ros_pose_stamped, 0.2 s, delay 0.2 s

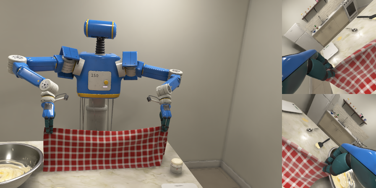R 622 -264 189, 2 0 -100, 100 0 2, 0, tips 15 36 125, 21 49 125, 6 48 125. L 620 323 187, 3 -1 -100, -100 1 -3, 0, tips 15 -39 125, 22 -49 125, 8 -49 125. Base. Camera 1777 -112 672, -94 24 -23, 22 97 8
right_pose: {position: {x: 0.6223, y: -0.2638, z: 0.1891}, orientation: {x: 0.707, y: 0.707, z: 0.009, w: 0.006}}
right_gripper: {position: 0.0000}
right_thumb: {thumb_x: 0.0148, thumb_y: 0.0356, thumb_z: 0.1252}
right_index: {index_x: 0.0214, index_y: 0.0489, index_z: 0.1252}
right_middle: {middle_x: 0.0061, middle_y: 0.0481, middle_z: 0.1249}
left_pose: {position: {x: 0.6196, y: 0.3232, z: 0.1873}, orientation: {x: -0.705, y: 0.709, z: -0.012, w: 0.008}}
left_gripper: {position: 0.0000}
left_thumb: {thumb_x: 0.0153, thumb_y: -0.0386, thumb_z: 0.1249}
left_index: {index_x: 0.0221, index_y: -0.0492, index_z: 0.1253}
left_middle: {middle_x: 0.0079, middle_y: -0.0494, middle_z: 0.1252}
base: {forward: 0.0000, left: 0.0000, turn_left: 0.000}

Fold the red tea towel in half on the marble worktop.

right_pose: {position: {x: 0.6493, y: -0.2639, z: 0.2394}, orientation: {x: 0.707, y: 0.707, z: 0.016, w: 0.015}}
right_thumb: {thumb_x: 0.0194, thumb_y: 0.0738, thumb_z: 0.1063}
right_index: {index_x: 0.0178, index_y: 0.0239, index_z: 0.1118}
right_middle: {middle_x: 0.0050, middle_y: 0.0377, middle_z: 0.1189}
left_pose: {position: {x: 0.6470, y: 0.3266, z: 0.2376}, orientation: {x: -0.707, y: 0.707, z: -0.015, w: 0.013}}
left_thumb: {thumb_x: 0.0196, thumb_y: -0.0755, thumb_z: 0.1054}
left_index: {index_x: 0.0175, index_y: -0.0251, index_z: 0.1116}
left_middle: {middle_x: 0.0048, middle_y: -0.0383, middle_z: 0.1185}
base: {forward: 0.0001, left: -0.0002, turn_left: 0.000}
